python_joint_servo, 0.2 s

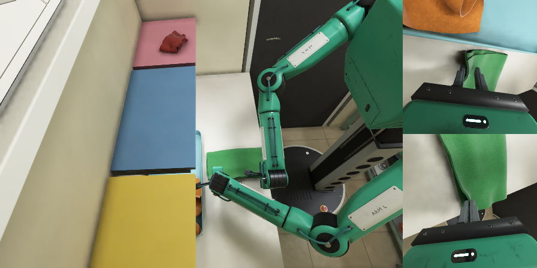R joints 59 -16 -112 64 64 -92 92, 421 135 49, 6 -42 -91, -3 -91 42, 3. L joints 38 27 -54 72 66 -65 28, 632 143 44, 7 -42 -90, 0 -90 43, 23. Torso joints 827. Base. Camera 631 468 1027, 6 -50 -86, -100 2 -8
right.servo_j([1.037, -0.287, -1.951, 1.119, 1.120, -1.613, 1.612])
right.gripper.move(0.003)
left.servo_j([0.661, 0.471, -0.945, 1.250, 1.154, -1.126, 0.491])
left.gripper.move(0.023)
torso.move(0.827)
base.move(0.000, 0.000, 0.000)

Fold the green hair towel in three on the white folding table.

right.gripper.move(0.002)
left.servo_j([0.663, 0.484, -0.941, 1.270, 1.158, -1.137, 0.498])
